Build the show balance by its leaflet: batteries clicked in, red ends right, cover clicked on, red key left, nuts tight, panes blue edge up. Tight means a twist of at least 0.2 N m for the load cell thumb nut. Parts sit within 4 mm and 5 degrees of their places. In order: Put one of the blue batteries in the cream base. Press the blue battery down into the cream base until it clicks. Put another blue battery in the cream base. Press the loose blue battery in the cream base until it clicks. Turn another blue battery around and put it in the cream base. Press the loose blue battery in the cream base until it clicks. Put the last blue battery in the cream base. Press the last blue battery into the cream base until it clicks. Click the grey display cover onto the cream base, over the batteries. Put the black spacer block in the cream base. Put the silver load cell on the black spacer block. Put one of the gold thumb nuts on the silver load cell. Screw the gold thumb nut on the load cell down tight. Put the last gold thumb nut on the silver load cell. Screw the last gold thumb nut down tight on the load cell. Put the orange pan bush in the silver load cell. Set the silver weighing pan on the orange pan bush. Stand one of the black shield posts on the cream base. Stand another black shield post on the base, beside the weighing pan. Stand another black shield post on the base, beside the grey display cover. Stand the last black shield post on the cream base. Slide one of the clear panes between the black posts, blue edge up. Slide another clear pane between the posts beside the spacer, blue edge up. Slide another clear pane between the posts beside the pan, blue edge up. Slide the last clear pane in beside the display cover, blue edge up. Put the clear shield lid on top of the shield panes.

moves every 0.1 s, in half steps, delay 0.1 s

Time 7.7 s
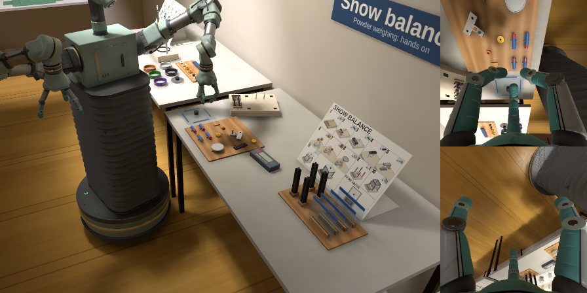C536 R355682563500600500576500565142t500418647i571541647m429541647e289645558 L488710641500600500443500418027t500522646i519489646m481489647e489621704

hold
hold
hold
hold
L499516503
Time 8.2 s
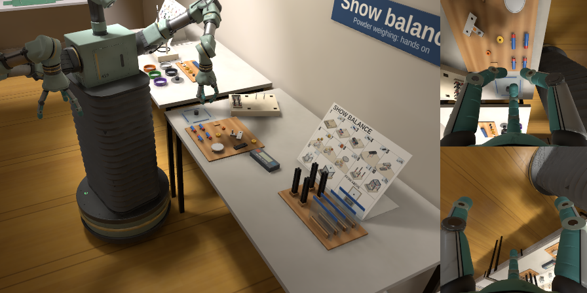C536 R355682563500600500576500565142t500418647i571541647m429541647e288645559 L488710640500600500443500418027t500522646i519489646m481489647e489621705

L499540503
L498576501
L500602500
L499620503
L499620503e526570461
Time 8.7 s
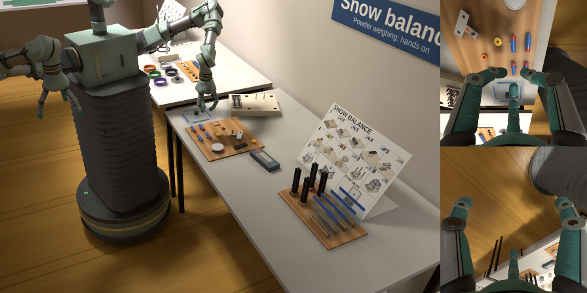C536 R355682563500600500576500565142t500418647i571541647m429541647e288645559 L488726640500600501443501418027t500522646i519489646m481489647e492629699

L499598503e523564469
L499568503
L499536503
hold
L499502503500498500500
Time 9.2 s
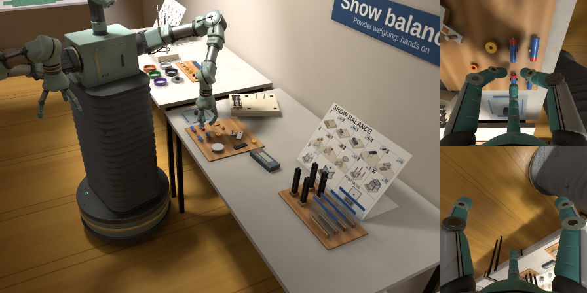C536 R355682563500600500576500565142t500418647i571541647m429541647e288645559 L488741640500600500443500418027t500522646i519489646m481489647e495638695

hold
hold
L502516495
L507534489
L507550485
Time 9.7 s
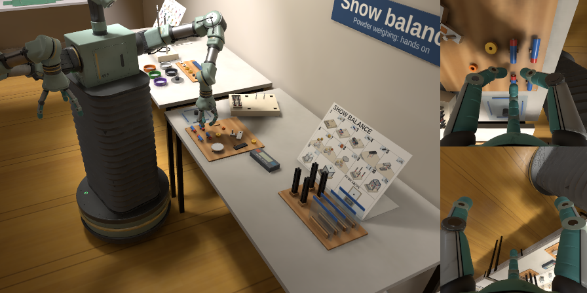C536 R355682563500600500576500565142t500418647i571541647m429541647e288645559 L488743639500600501444500417027t500522646i519489646m481489647e496639693

L509554484497500499500e500530460
L507548489e495518457
L503536497e491506457
L500520500e492500471
Le496502482
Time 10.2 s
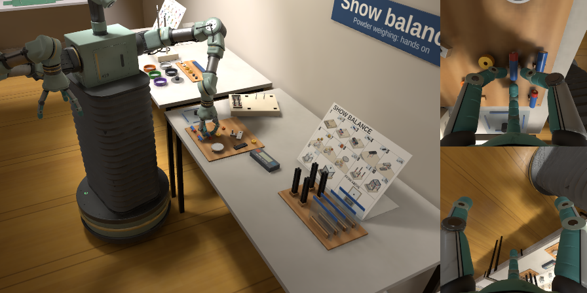C536 R355682563500600500576500565142t500418647i571541647m429541647e288645559 L489753637500600500444500417027t500522646i519489646m481489647e495642685

hold
Lt500496500i497502500m504502500
Lt500495500i492505500
Lt500495500i496502500m505503500
Lt500495500i495502500m505503500
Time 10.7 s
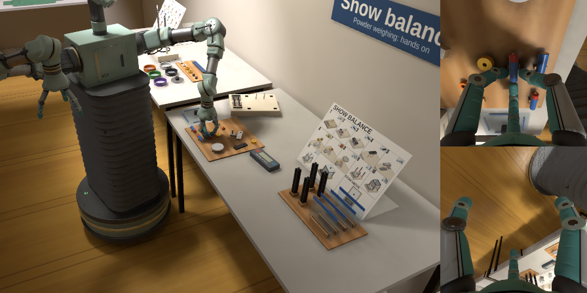C536 R355682563500600500576500565142t500418647i571541647m429541647e288645559 L489753637500600500444500417018t500517647i514492647m485491647e495642685

Lt500500501i499500500m505503500
Lt500498499i496503498m503502498
Lt500495497i492506495m505503496
Lt500493496i491506495m506503496
Lt500493497
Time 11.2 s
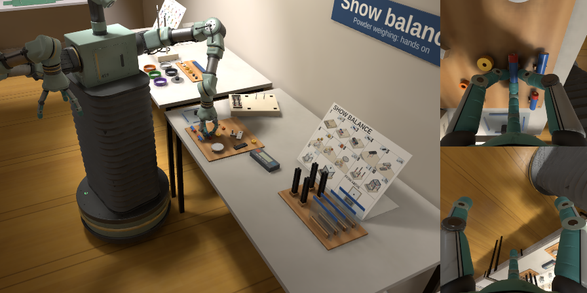C536 R355682563500600500576500565142t500418647i571541647m429541647e288645559 L489753637500600500444500417012t500516646i512492646m489494645e495642685

hold
hold
L499482503i492506496
L499466504
L502456516500502500500
L506458534503504501500
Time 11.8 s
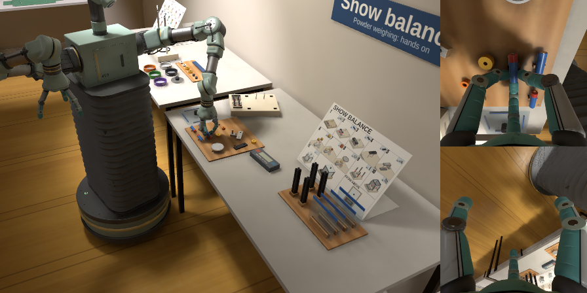C536 R355682563500600500576500565142t500418647i571541647m429541647e288645559 L489750637500600500444500417012t500515646i512492646m489494645e494639687

L511464573504512501500
L519470608507518502500
L528474637509522501500
L534478649509524501500
L544480652509524501500
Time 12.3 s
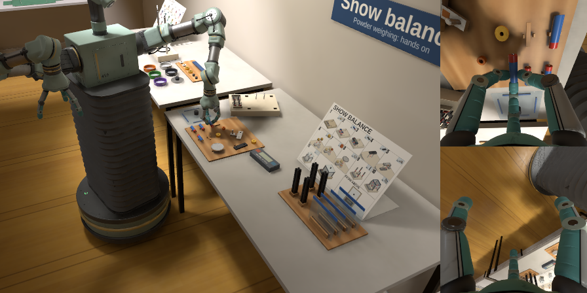C536 R355682563500600500576500565142t500418647i571541647m429541647e288645559 L493743656500600503435503424012t500515646i512492646m489494645e495633707

L553482649510522503500i493507496
L565482645510522503500
L572482642510520503500
L580484639507518502500m504502499
L583484638507518502500
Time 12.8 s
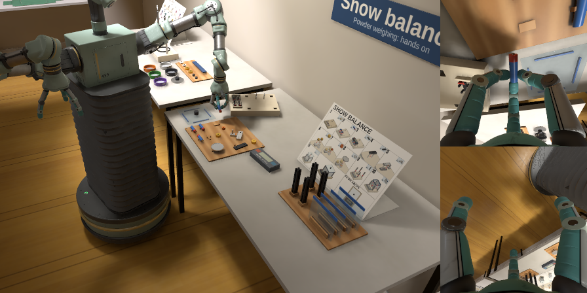C536 R355682563500600500576500565142t500418647i571541647m429541647e288645559 L506740687499600509423505436012t500515646i512493646m490494645e491633733

L587484637507516502500
L588484632509516501500
L578488617507514502500
L565494598506512500500
L546502570504508501500
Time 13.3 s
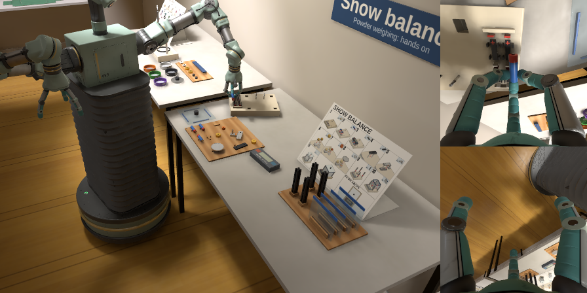C536 R355682563500600500576500565142t500418647i571541647m429541647e288645558 L524738715498599513416505446012t500515646i512493646m490494646e486635747

L529510547504506499500
L515510524
L506504511
hold
hold
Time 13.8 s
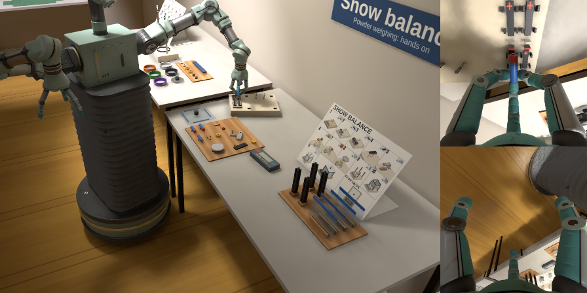C536 R355682563500600500576500565142t500418647i571541647m429541647e288645558 L529740723499599515414506449012t500515646i512493646m490494646e487637748

hold
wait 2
L496496499
hold
Lt500493497i493508496m504501498
hold
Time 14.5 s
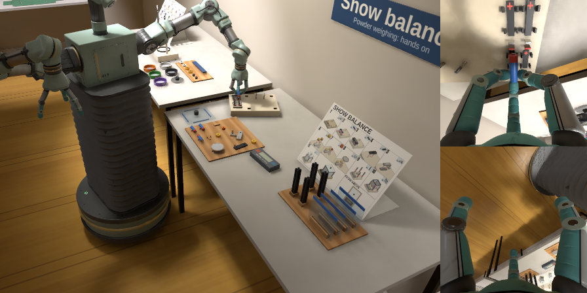C536 R355682563500600500576500565142t500418647i571541647m429541647e288644558 L529740722499599515415507449012t500515646i512493646m490494646e487637748

L498496501
hold
hold
L501496502497496499500
L501496502493492498500
L501496502i491507495m503502499
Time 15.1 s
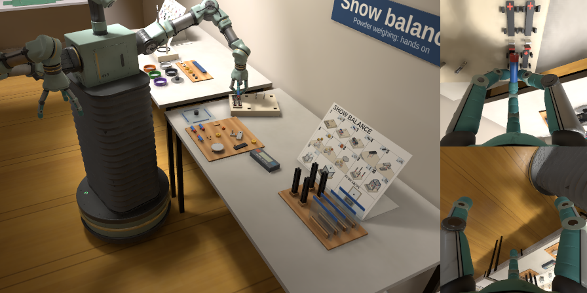C536 R355682563500600500576500565142t500418647i571541647m429541647e288644558 L529739722499599514415507448012t500515646i513493647m490494646e486637749

L499498503
L499504503
L498510501
L498516501
L498516501
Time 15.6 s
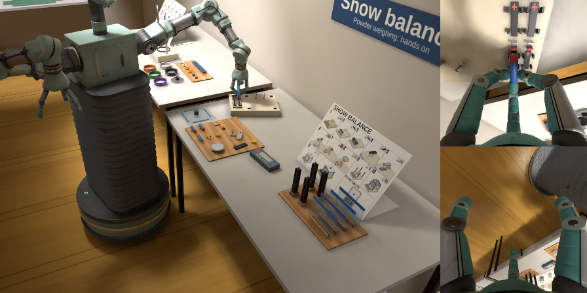C536 R355682563500600500576500565142t500418647i571541647m429541647e288645558 L530741723499599512416506445012t500515646i512493647m490494646e486639750

hold
hold
hold
L496498501t500494497i494506496m502501498
Lt500498499i498502499m501501499
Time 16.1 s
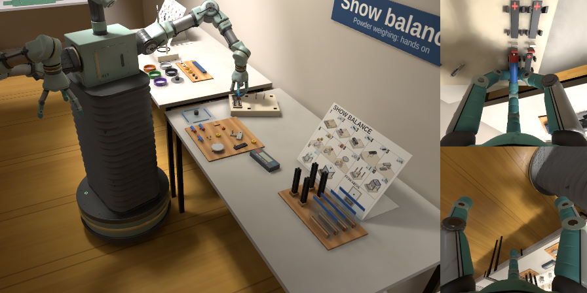C536 R355682563500600500576500565142t500418647i571541647m429541647e288644558 L530743723499599512416506445012t500515646i512493647m489494646e487640750

Lt500501500i501500500m499500500
Lt500502500i502499500m498499500
L498498501t500503500i503498500m497498500
Lt500504500i504498500m496497500
Lt500505500i506497500m495497501
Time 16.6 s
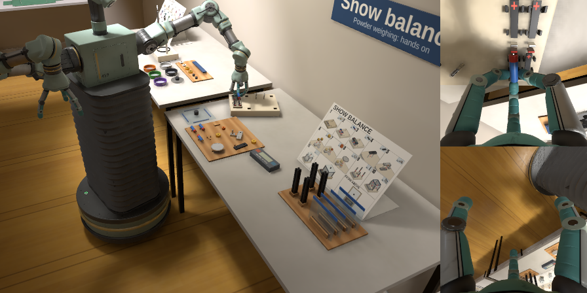C536 R355682563500600500576500565142t500418647i571541647m429541647e288645558 L530743723499599512416506445018t500518646i515491646m486492646e487640750

Lt500505500i504498500m496497501
L498494501t500504500i502499500
L496482501493500498500t500500501m498499500
L498466501485500499500t500496500i497502500m503502500
L497462497480500499500i496502500m504503500
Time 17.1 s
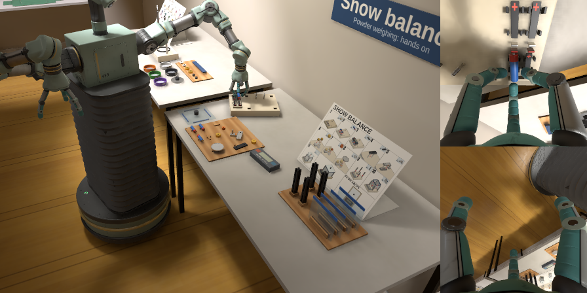C536 R355682563500600500576500565142t500418647i571541647m429541647e288645558 L530741722500600508416504445026t500522647i518489646m483490646e485639752

L499468490483500500500t500495500i496502500
L498482482489500500500t500495500i496503500m504503500
L499492475t500495500i496503500m504502500
L499496479t500495500i496503500m505502500
L499500490t500495500i496502500m505502500
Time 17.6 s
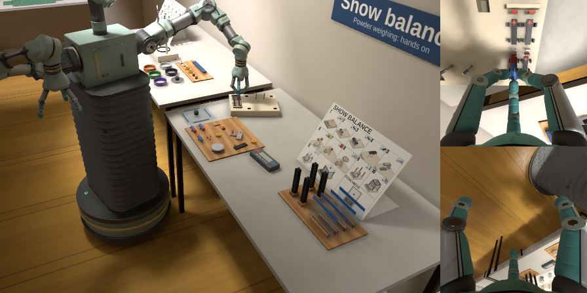C536 R355682563500600500576500565142t500418647i571541647m429541647e288644558 L530737718500600500416500445011t500514647i512493647m489494647e484639754

L497506499t500495500i496502500m505503500
L496512501t500495500i495502500m505503500
L496518501t500495500i495503500m505503500
L498520501t500495500i495503500
L498522501t500496498i495503497m506503497
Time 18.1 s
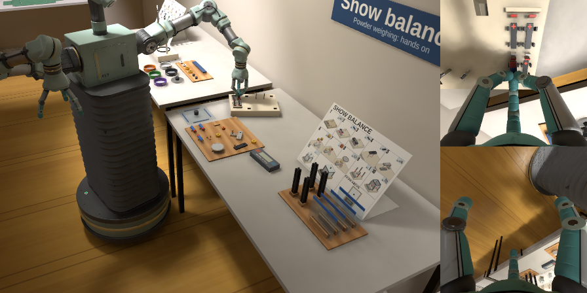C536 R355682563500600500576500565142t500418647i571541647m429541647e288644558 L530740718500600501416500445000t500508647i507496648m494496648e485641754

L498522501t500495497i494504496m507504496
Lt500495497i494504496
L497516499
Lt500495498m507504497
hold
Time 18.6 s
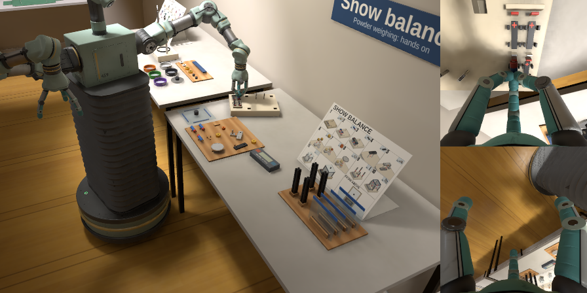C536 R355682563500600500576500565142t500418647i571541647m429541647e289644558 L530742719500600501417501445000t500508647i507496647m494497647e485642754

hold
L497494499
L494478496t500496498m506503497
L480474480498496501500t500500499i499501498m502501498
L462478460497492499500t500509499i507496499m493496499
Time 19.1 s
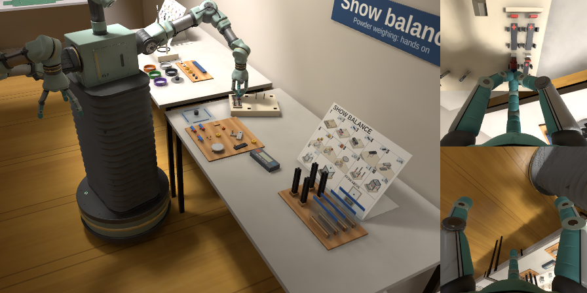C536 R355682563500600500576500565142t500418647i571541647m429541647e289645558 L529740717500600501417500445000t500508647i507496647m494496647e485640754

L435488432499486498500t500514500i512493500m487492500
L415496405500482500500t500513500
L401500389500480500500t500507500m492495500
L396502382500478500500
L394502381498476501500
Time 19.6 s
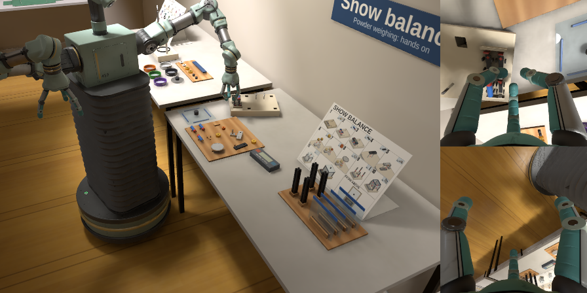C536 R355682563500600500576500565142t500418647i571541647m429541647e288644558 L513739698500600501424501435027t500522646i519490647m482489646e487635746

L393504379498476501500
L391504380498476501500
L393504379498476501500
L394504383498476501500
L401504391498478501500
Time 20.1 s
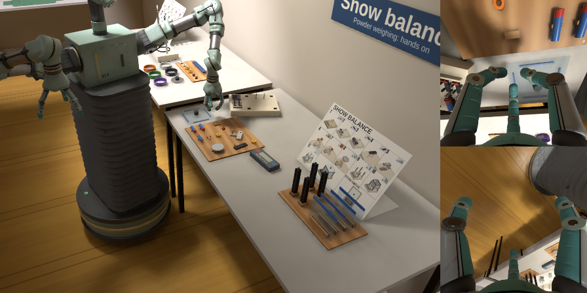C536 R355682563500600500576500565142t500418647i571541647m429541647e288644558 L490740672501600501437501423028t500522646i519489647m481489646e493632722

L420502412498482501500
L444500437498488501500
L469498467
hold
L495498498
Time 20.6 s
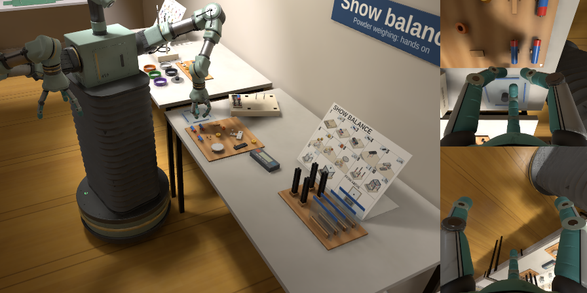C536 R355682563500600500576500565142t500418647i571541647m429541647e288644559 L479741659500600501443501418028t500522646i519489647m481489646e494632706

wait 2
L501498502
hold
L501502502
L504516499498498501500
L506534494
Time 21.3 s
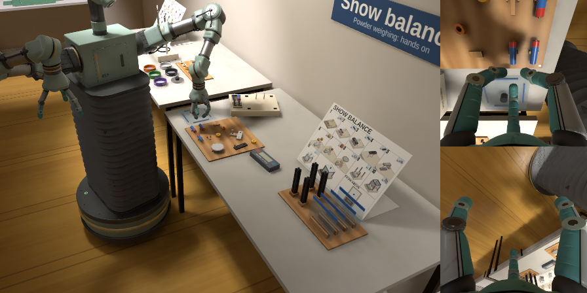C536 R355682563500600500576500565142t500418647i571541647m429541647e288645559 L479742658500600500444500417028t500522646i519489647m481489646e494633705

L507550491
L507554491
L504548494
L501536497
L500520500
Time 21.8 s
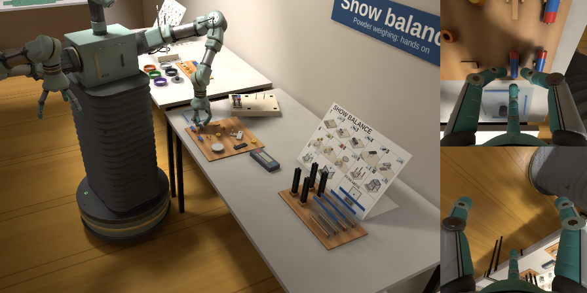C536 R355682563500600500576500565142t500418647i571541647m429541647e288645559 L480752656500600500444500417028t500522646i519489647m481489646e497640700

hold
hold
Lt500496500i496502499m503502500
Lt500490500i495503499m508505500
Lt500493500i495503500m508505500
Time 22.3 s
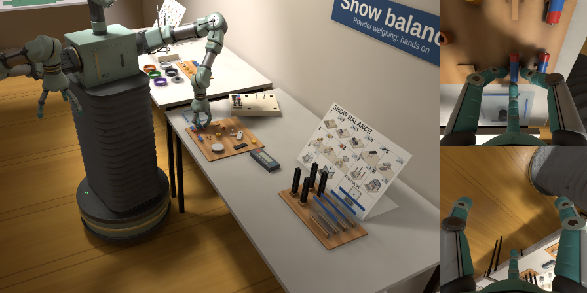C536 R355682563500600500576500565142t500418647i571541647m429541647e288645559 L480753656500600500444500417021t500518646i516491646m484490647e497641700

Lt500495500i496502500m504503500
Lt500499500i499500500
L499500503t500496498i496503497m503502498
Lt500493496i492505495m507504495
Lm507504496
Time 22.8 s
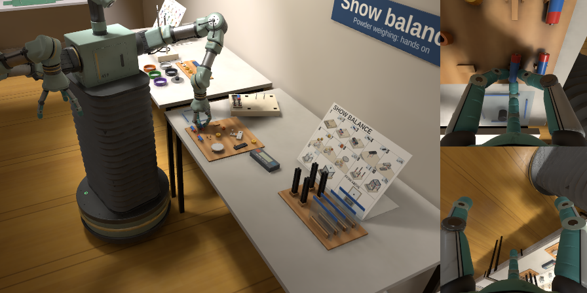C536 R355682563500600500576500565142t500418647i571541647m429541647e288645559 L480753656500600500444500417013t500514646i514492646m489494645e497641700

Lt500493497
hold
hold
Li493505497
hold
L501498504
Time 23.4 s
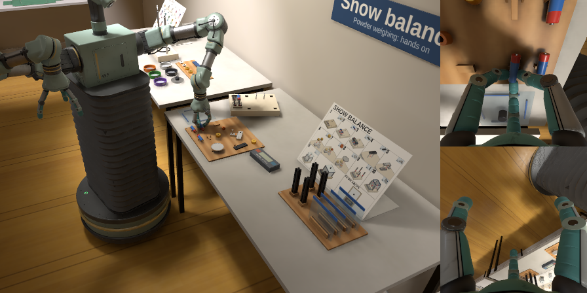C536 R355682563500600500576500565142t500418647i571541647m429541647e288645559 L480754656500600500444500417012t500514646i514492646m490494645e497641700

hold
hold
hold
L502486506
L507472513
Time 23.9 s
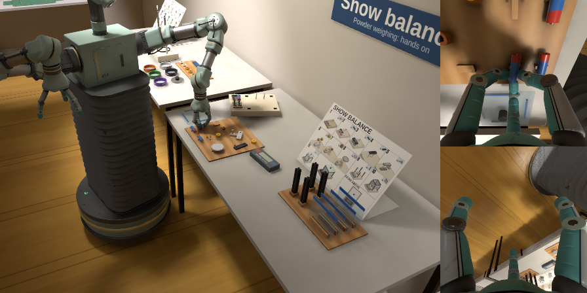C536 R355682563500600500576500565142t500418647i571541647m429541647e288645559 L480753656500600500444500417012t500514646i514492646m490494645e497641700

L521462535504506499500i493505496m504502498
L537462563508512499500e492472562
L558462590511518500500
L576464607513518502500t500495498i497505498m500501500
L591464612513518502500
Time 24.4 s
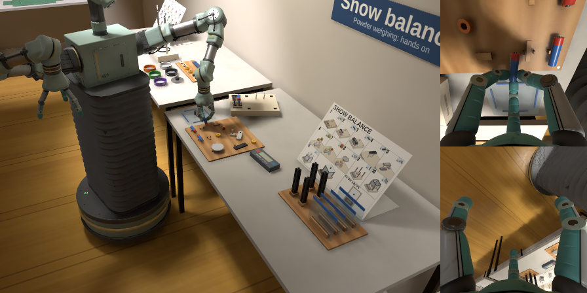C536 R355682563500600500576500565142t500418647i571541647m429541647e288645559 L488746668500600504438503421011t500514646i513492646m491495645e495635715

L601468610513516502500t500494497i496506497m502501499
L606472606511516500500t500493497i495507497
L611476603509514501500i494507496m504502498
L614476599509514501500
L613478596509512501500t500493497i494508496
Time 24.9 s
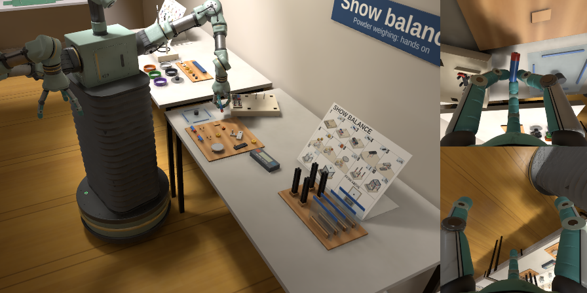C536 R355682563500600500576500565142t500418647i571541647m429541647e288645559 L510741690499599511430508429011t500514646i513492646m490495645e491633733

L599484586508510499500m503502499
L581490571506508500500
L556500550506506500500
L537508531t500494497i497506497m499500500
L517508517
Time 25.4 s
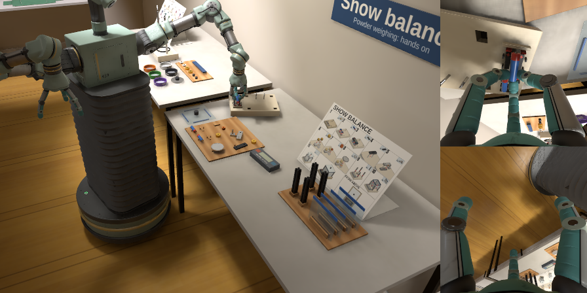C536 R355682563500600500576500565142t500418647i571541647m429541647e288645559 L529739706499599516425510434011t500514647i513492646m491495645e491636736

hold
Lm501501500
hold
hold
hold
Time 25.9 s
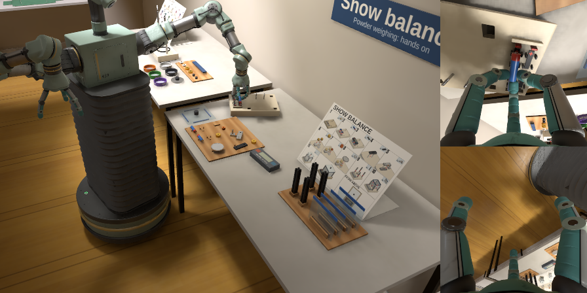C536 R355682563500600500576500565142t500418647i571541647m429541647e288645559 L530740708500599517425511435012t500514646i514492646m490494646e491637736

hold
L497496499
hold
L496496499
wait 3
L498494501491502499500
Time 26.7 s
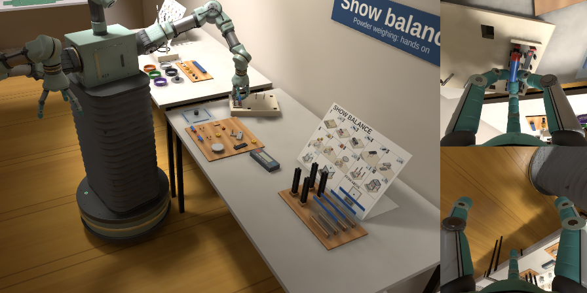C536 R355682563500600500576500565142t500418647i571541647m429541647e288645559 L530740707500599517425511435012t500514646i514492646m490494646e491637736

L498492501483504500500
L498494501483502500500
hold
L498504501
L497510499
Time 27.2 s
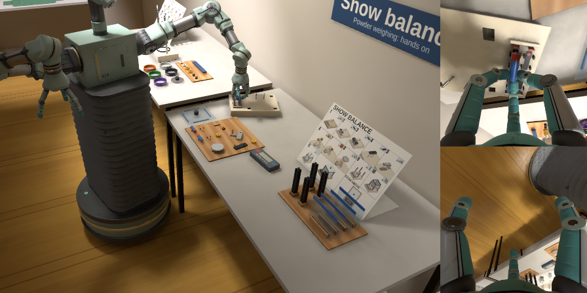C536 R355682563500600500576500565142t500418647i571541647m429541647e288645559 L530740707500600508424506435012t500514646i514492646m490494646e490639742

L497516499
L498516501
hold
hold
L498498501
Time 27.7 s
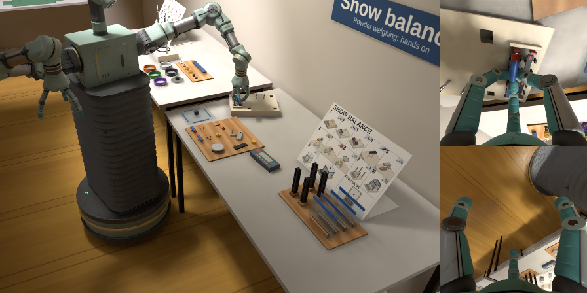C536 R355682563500600500576500565142t500418647i571541647m429541647e288645559 L530743707500600509424506435012t500514646i514492646m490494646e491640741

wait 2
Lt500497499i498503499m500501500
Lt500500501i500500501m501500500
Lt500502500i501499500m499499500
Lt500503500i503499500m497498500
Lt500504499i504499499m496498499
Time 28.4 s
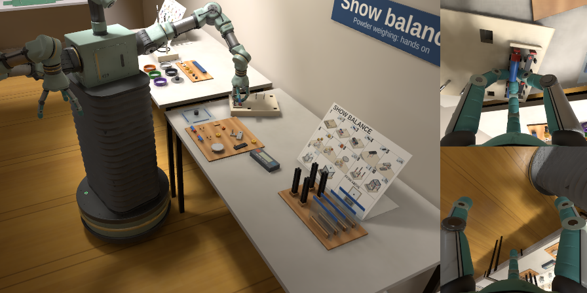C536 R355682563500600500576500565142t500418647i571541647m429541647e288645559 L530743707500600509424506435014t500515647i515491646m489494646e491640741

Lt500504500i504498500m496498500
Lt500504500i501499500m496498501
Lt500502500i499500500m496498501
L497488503496500499500m496498501
L497474503491500499500m496498501
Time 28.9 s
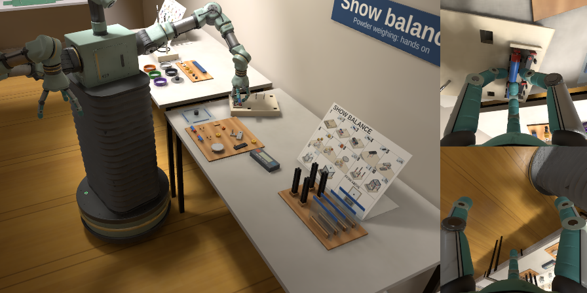C536 R355682563500600500576500565142t500418647i571541647m429541647e288645559 L530743707500600509424506435021t500520646i517490646m486492645e491640742

L497464499487500500500t500496500i497502500m502501501
L499466492487502500500i497502501m503501501
L500476483489502500500t500496500m504502500
L501488474t500496500i497502500m504502500
L502494476t500496500i496503500m504503500
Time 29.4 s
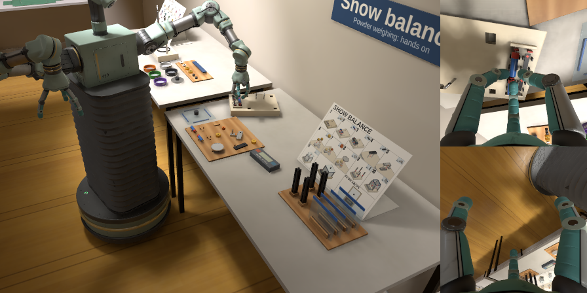C536 R355682563500600500576500565142t500418647i571541647m429541647e288645559 L530737705500600500424500435016t500516646i514492647m487492647e488640746

L501498485t500496500i496503500m504503500
L500502494t500496500i496502500m505503500
L498510501t500496500i495503500m505503500
L496516501t500496500i495503500m505503500
L496520501t500496500i495503500m504502500
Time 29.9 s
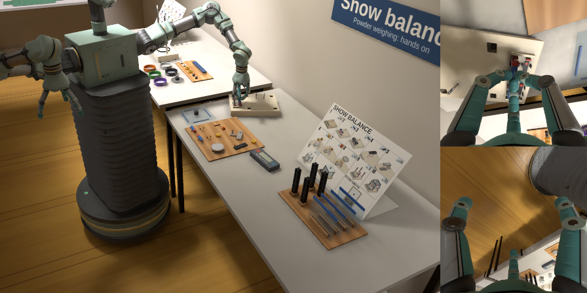C536 R355682563500600500576500565142t500418647i571541647m429541647e288645559 L531739702500600500424500435002t500510646i508495647m493496647e490641745

L498520501t500495500i496502499
L498522501t500497499i496502498m505503498
L498520501t500495498i493504496m508504496
hold
hold
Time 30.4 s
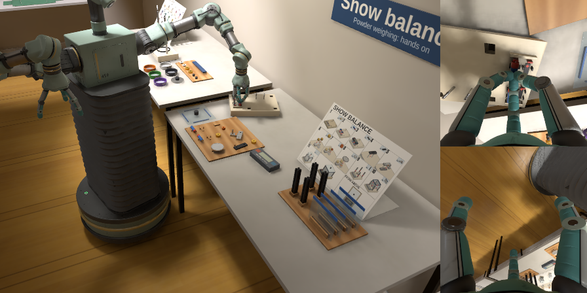C536 R355682563500600500576500565142t500418647i571541647m429541647e289645558 L531742702501600500424501435000t500508647i507497648m495497647e490642744

Lm506504497
hold
hold
L497498503t500496498m506503498
L497480503i494503497m505502498
L497452503t500501499i498501498m501500499
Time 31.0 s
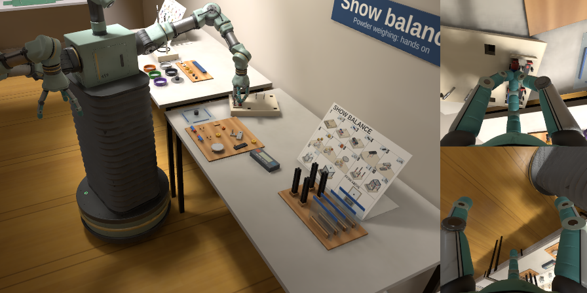C536 R355682563500600500576500565142t500418647i571541647m429541647e289645558 L531741702501600500424500435000t500508647i507497648m494497647e490642744

L498424501t500509499i507496499m492495499
L496404501t500514499i512493499m487492499
L496400501i512493500
L496416501
L498440501
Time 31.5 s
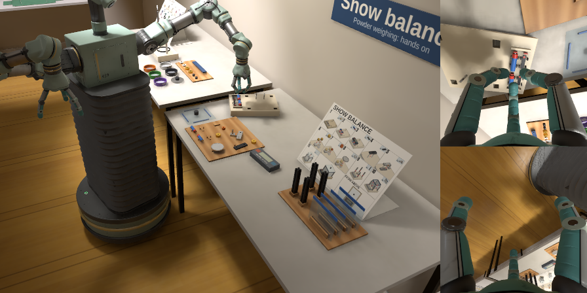C536 R355682563500600500576500565142t500418647i571541647m429541647e288645559 L531724702501600499424500435026t500522646i518490647m482489646e485632746

L498468501i501499500
L498484501
hold
hold
hold
hold
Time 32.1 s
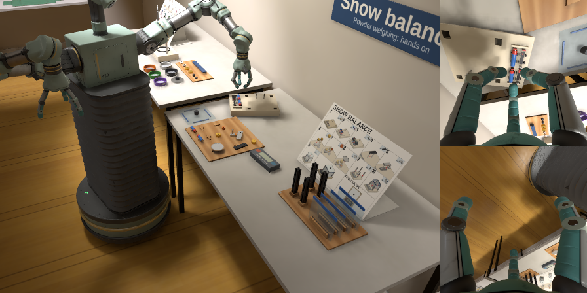C536 R355682563500600500576500565142t500418647i571541647m429541647e289645558 L531720702500600500424500435028t500522646i519489647m481489646e484630746

L496498499498498501500
L492498496496496501500e504512505
L486500490493494505500
L479502484487492507500
L472504476483488511500
L465504468479484512500
